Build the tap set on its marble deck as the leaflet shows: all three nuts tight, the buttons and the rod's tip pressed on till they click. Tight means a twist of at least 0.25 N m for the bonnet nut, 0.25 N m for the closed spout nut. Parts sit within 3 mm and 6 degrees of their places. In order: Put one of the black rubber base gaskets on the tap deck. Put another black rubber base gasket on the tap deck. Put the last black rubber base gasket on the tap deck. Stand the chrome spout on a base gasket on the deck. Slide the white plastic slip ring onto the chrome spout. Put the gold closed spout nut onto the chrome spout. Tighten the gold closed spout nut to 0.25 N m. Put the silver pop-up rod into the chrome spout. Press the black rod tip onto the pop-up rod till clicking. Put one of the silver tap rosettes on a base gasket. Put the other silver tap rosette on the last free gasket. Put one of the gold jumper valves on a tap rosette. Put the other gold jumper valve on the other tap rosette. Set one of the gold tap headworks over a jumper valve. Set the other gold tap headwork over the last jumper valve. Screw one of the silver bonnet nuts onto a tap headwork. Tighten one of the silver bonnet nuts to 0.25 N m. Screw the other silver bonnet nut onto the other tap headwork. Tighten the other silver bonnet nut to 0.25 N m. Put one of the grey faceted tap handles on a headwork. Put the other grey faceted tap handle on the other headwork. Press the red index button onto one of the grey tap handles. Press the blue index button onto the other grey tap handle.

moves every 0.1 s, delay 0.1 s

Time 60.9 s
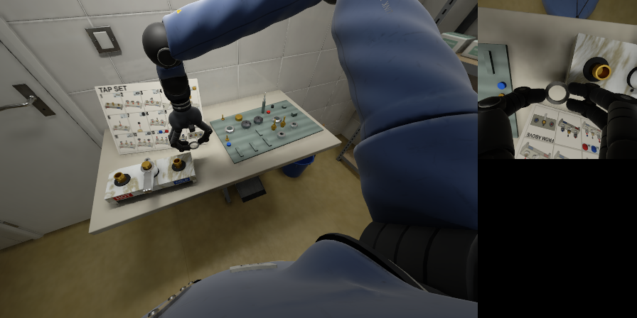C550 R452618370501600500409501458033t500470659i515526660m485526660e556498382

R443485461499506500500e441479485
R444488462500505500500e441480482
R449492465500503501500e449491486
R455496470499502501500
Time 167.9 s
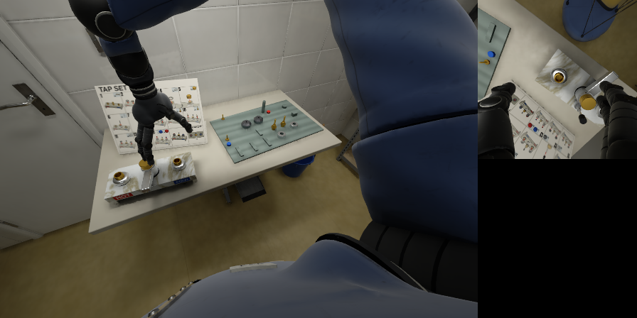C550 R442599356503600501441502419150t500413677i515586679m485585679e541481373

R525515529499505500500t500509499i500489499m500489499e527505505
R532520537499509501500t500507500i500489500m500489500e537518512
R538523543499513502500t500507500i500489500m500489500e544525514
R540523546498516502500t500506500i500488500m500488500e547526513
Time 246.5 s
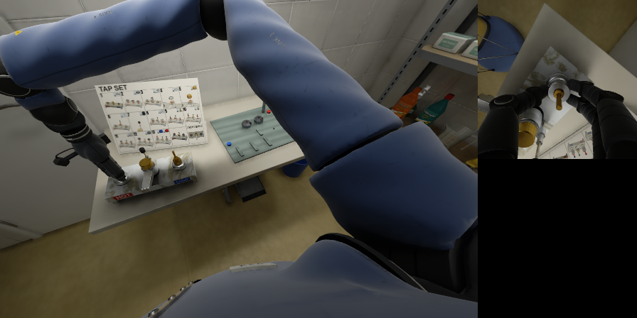C550 R392619337500600500419500558031t500473676i515527678m485527678e492513371

R500497498500488500500t500498500i500502500m500502500e500479493
R500497499500471500500t500497500i500503500m500503500
R500498499500460500500t500496500i500503500m500503500e500482493
R500500500500454500500t500495500i500504500m500503500
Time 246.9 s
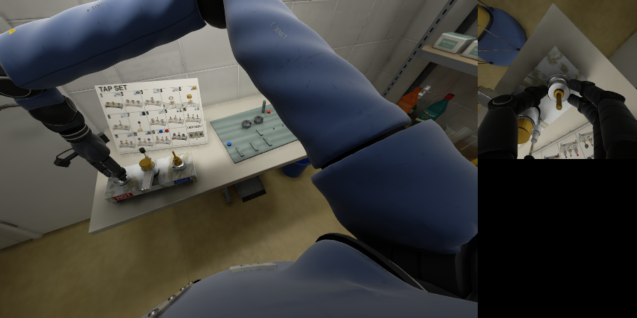C550 R392619337500600500410500543036t500471677i515529679m485530678e491506369

R501500501500450500500m500502500e500483493
R500499500500449501500t500498500
R500499500500449501500e499482491
R500498500500451501500e499487493
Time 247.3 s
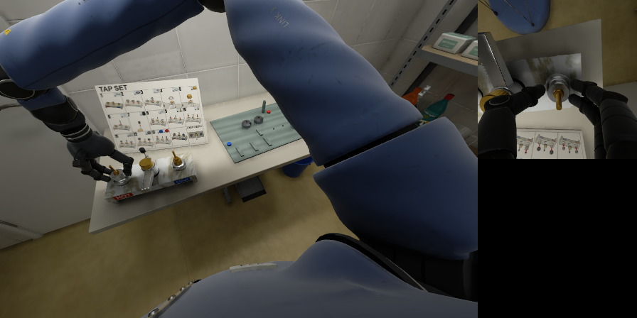C550 R392619338500600500403500475044t500466677i515533679m485533678e491499366

R500498500500454500500i500499500
R500499500500454500500
R499500500501452501500
R499499499501449501500
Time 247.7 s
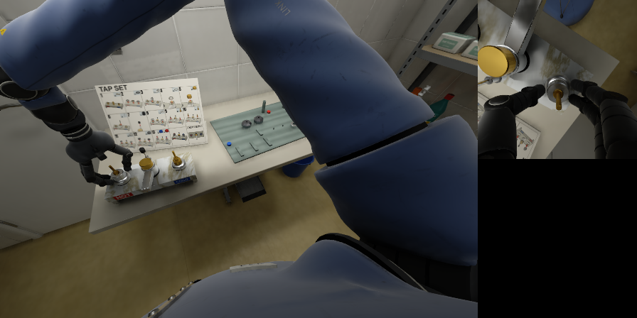C550 R392619338500600499441500419044t500466677i515533679m485533678e490493362

R499498499500448500500
R499498499500447500500e494481485
R499499499500447501500
R499499498500446501500e494479482
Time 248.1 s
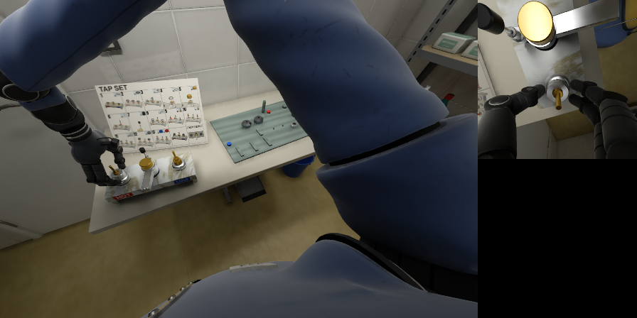C550 R392619338500600500512500401044t500466677i515532679m485533678e488485357

R499499498500446501500
R499499499500447501500
R500499499501446500500e492481480
R500499498501446500500
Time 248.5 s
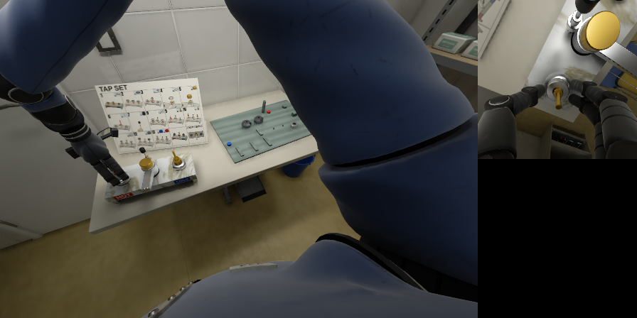C550 R391619338500600500578500438044t500466677i515532679m485533678e486476349

R500499498500447501500e492481478
R500499498499447501500
R501499499500446501500
R500499499500449501500e494489484
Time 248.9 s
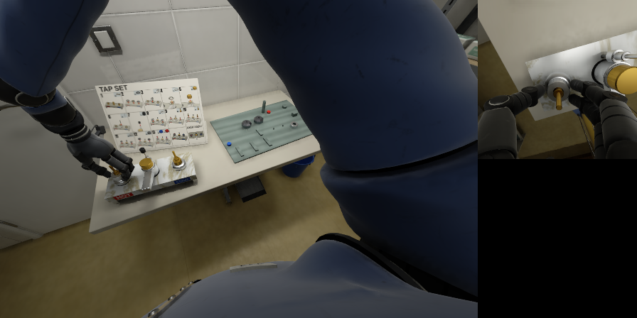C549 R391619338501600500599499510044t500466677i515532679m485533678e482468339

R500499498500454501500e497496493
R501498499500456500500e500501501
R501498499500457500500e501502502
R501499499500457501500e501502502
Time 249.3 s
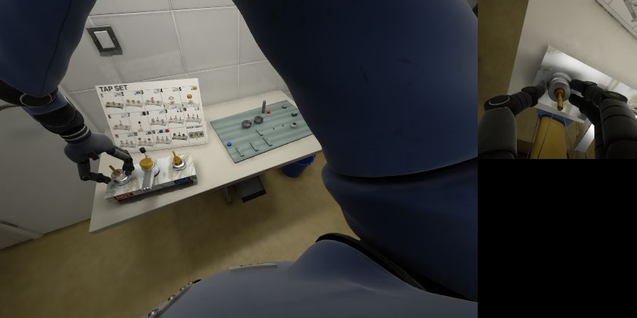C549 R391619338500600500570500572044t500466677i515532679m485533678e481465335

R501499498500458501500t500505500i500494500m500494500e502504506
R501499498500458500500e501502504
R501499499500460500500t500505500i500494500e499501501
R501499499500474500500t500505500i500500499m500500499
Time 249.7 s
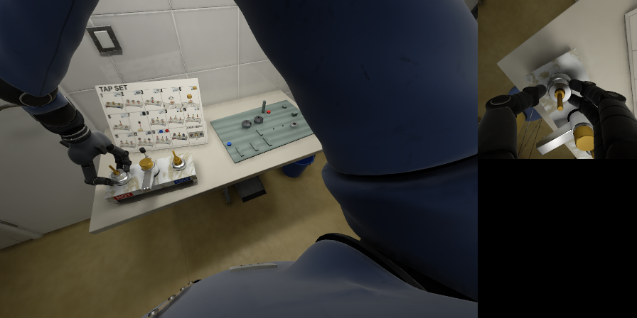C550 R391619337500600500515500599038t500469677i515530679m485530678e481465335

Rt500505500i500500499m500501500
Rt500503499i500494498m500496499
Rt500510496i500486496m500488497
R500499499500503500500t500517494i500481495m500482495
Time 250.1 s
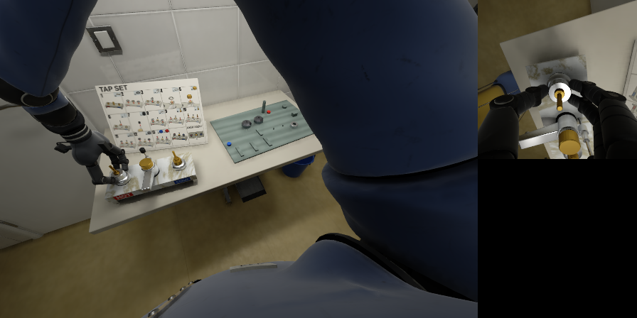C549 R392619337500600500492500600035t500473677i515530679m485530678e481464335

R499498498500521500500t500519492i500481494m500482494
R499498498500540500500t500519493m500483495
R499498499500551500500
R499498499500553500500
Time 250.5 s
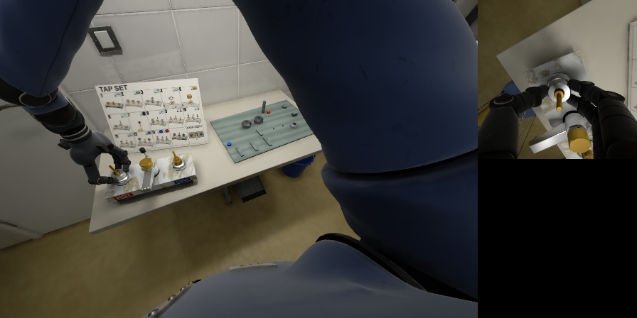C550 R392619337500600500520500598031t500474676i515528678m485527678e482467339

R500498499500553499500
R500497499500553499500
R500497499500553500500
R501497499500553500500
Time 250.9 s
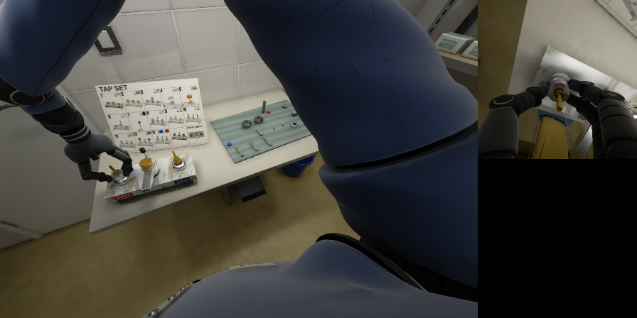C550 R391620337500600500582500558031t500474676i515528678m485527678e485476348

R501497499500552500500e505521517
R501497499500553499500
R501497499500553499500
R501497499500553499500e505522517
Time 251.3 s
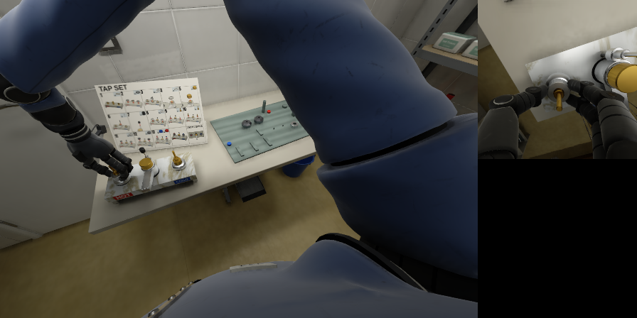C550 R391619338500600500599500486031t500473676i515527678m485526678e488484355

R501497499500552500500
R502497499500553500500e504521514
R502497499499553499500
R502497499499553499500
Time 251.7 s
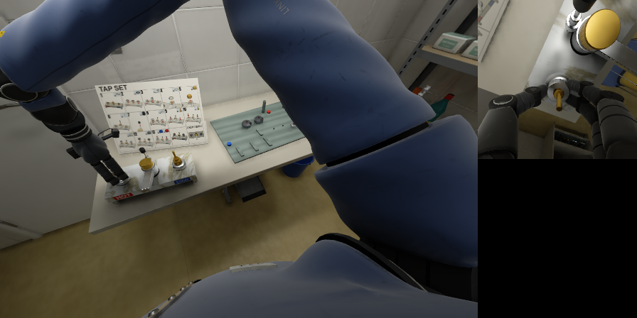C550 R391620338500600500563500422031t500472676i515526678m485525678e490493362

R502497498500553499500i500485495m500486495e503520511
R502497498500553499500
R501496498500552499500
R501496498500551500500e502517508
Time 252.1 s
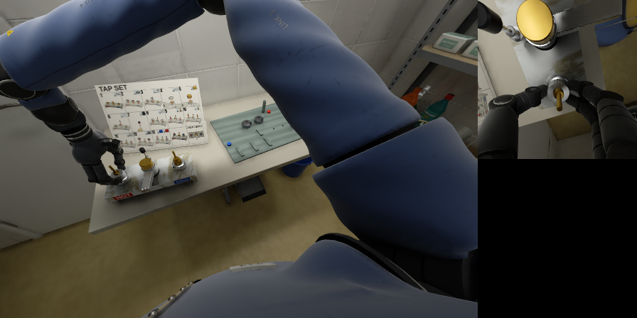C550 R392620338500600500492500400031t500472676i515526678m485525678e491502367

R501496497500543500500e501499500
R501497497500535500500e499482492
R501497497500530499500e498481491
R501496498499528500500
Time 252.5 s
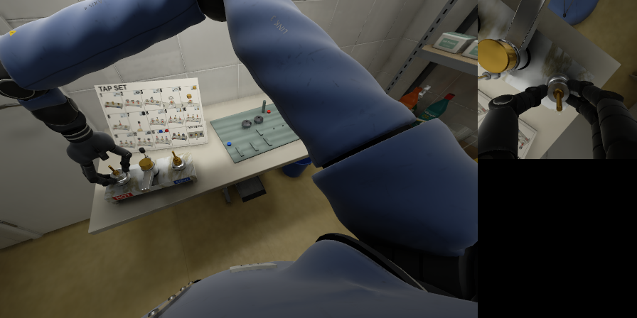C550 R392620338500600500435500424030t500472676i515526678m485525678e491502367

R501496498499528500500e502506504
R501497498500529500500e501506503
R500497497500529500500e499495497
R500496497500529500500e500493497
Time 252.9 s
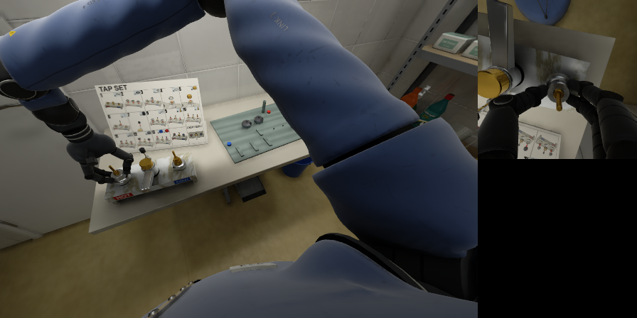C550 R392620338500600500410500456030t500473676i515526678m485526678e491502367

R500497498500529500500e500501501
R500497498500529500500t500520492i500487496
R500497499499529500500e501506503
R500497499500528500500e500494497
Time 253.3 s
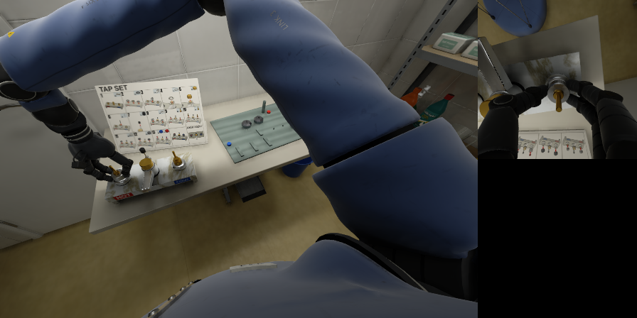C550 R392620337500600500400500495030t500473676i515524678m485527678e491502367

R500499499500500500500e500502501
hold
Rm500482494
hold
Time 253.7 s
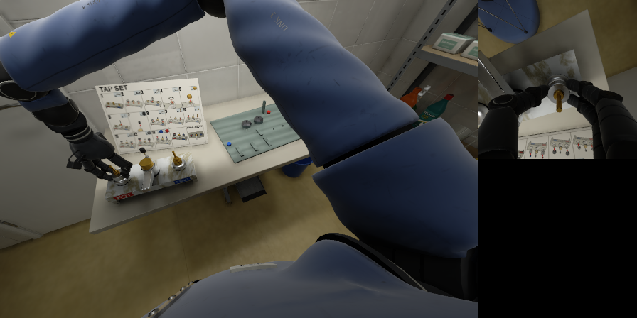C550 R392620337500600500400500506030t500473676i515525678m485527678e491502367

hold
Rt500519493i500488496m500484495
Rt500509497i500494498m500492498
Rt500499500i500500501m500500501
Rt500498500i500501500m500502500
Rt500497500i500503500m500503500
Rt500497500i500504500m500504500
Rt500495500i500507500m500505500
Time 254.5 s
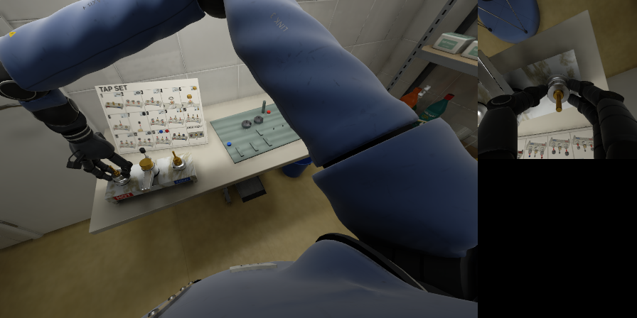C550 R392620337500600500400500506036t500470676i515527678m485530678e491502367

Rm500503500
hold
hold
hold
R500493499
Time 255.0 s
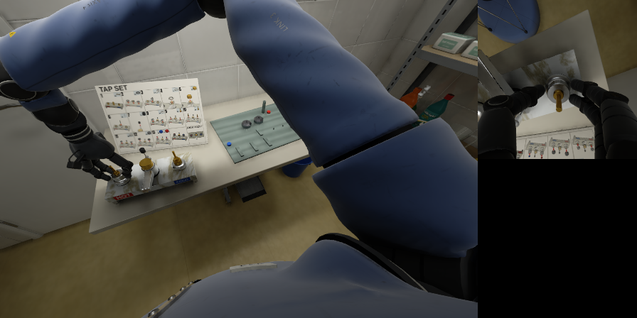C550 R392620337500600500400500505045t500465676i515533678m485533678e491502367

R500483499
R500468499
R501454499e508474492
R509455504e516464490
